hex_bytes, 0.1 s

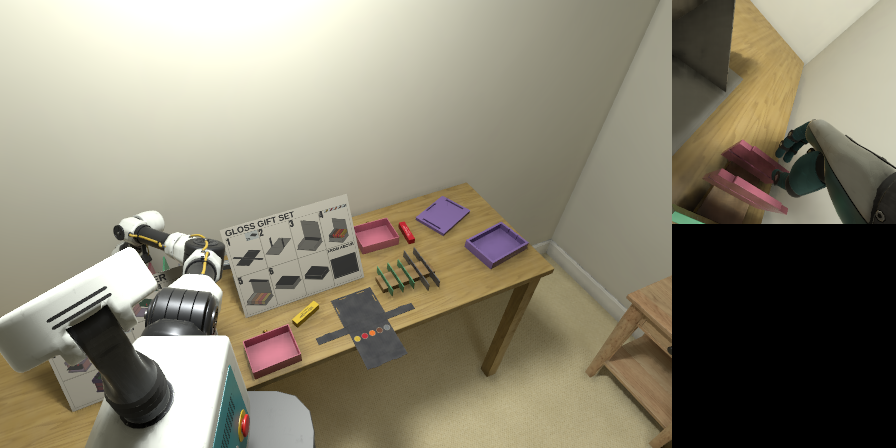R -666 1077 906, -4 99 13, -96 0 -30, 16, tips 15 31 124, 23 62 125, 6 63 125, -10 40 66, -21 39 60. Base. Camera 1981, -1 69 72, 100 2 0

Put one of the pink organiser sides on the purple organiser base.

80F80185F800800800CFD800800800800800800800800800800800800800800800800800800
